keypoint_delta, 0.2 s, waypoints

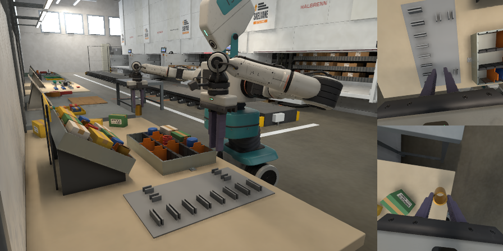R -335 316 1735, 0 100 0, 85 0 52, 43. L 90 272 795, 0 100 0, -52 0 85, 24. Base. Camera 1259, 0 25 97, 100 -1 0

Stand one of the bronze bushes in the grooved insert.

R510460471508500503492500493 L500500501499500498499500499 B500500500
